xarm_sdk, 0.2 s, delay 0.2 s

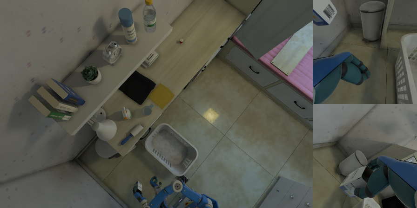R 617 148 526, 28 -17 -95, 96 7 28, 57, tips 15 11 124, 21 83 125, 4 83 126. L 542 -18 326, 9 -54 -84, -72 -62 32, 0, tips 14 -47 121, 21 -51 125, 4 -47 123. Base. Camera 879 -372 2279, 11 -12 -99, -72 -70 0
right.set_servo_cartesian([617.0, 147.6, 525.7, 163.8, 10.2, 91.0])
right.set_gripper_position(501)
right.move_thumb(14.9, 11.5, 124.4)
right.move_index(21.1, 83.1, 125.1)
right.move_middle(4.2, 83.0, 125.9)
left.set_servo_cartesian([542.2, -17.9, 326.2, 158.9, -26.2, -39.5])
left.set_gripper_position(0)
left.move_thumb(14.2, -47.0, 121.2)
left.move_index(21.0, -51.1, 124.6)
left.move_middle(4.2, -46.8, 123.3)
base.move(0.0, 0.0, 0.0)

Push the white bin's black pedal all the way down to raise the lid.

right.set_servo_cartesian([617.1, 147.3, 526.0, 163.8, 10.1, 91.0])
right.set_gripper_position(372)
right.move_thumb(15.0, 24.7, 123.4)
right.move_index(21.7, 75.1, 125.2)
right.move_middle(4.2, 78.9, 125.2)
left.set_servo_cartesian([542.2, -18.1, 326.1, 159.0, -26.1, -39.6])
left.move_thumb(20.2, -74.8, 104.9)
left.move_index(19.2, -28.5, 112.2)
left.move_middle(5.1, -37.6, 117.7)
base.move(0.7, 76.7, -0.6)
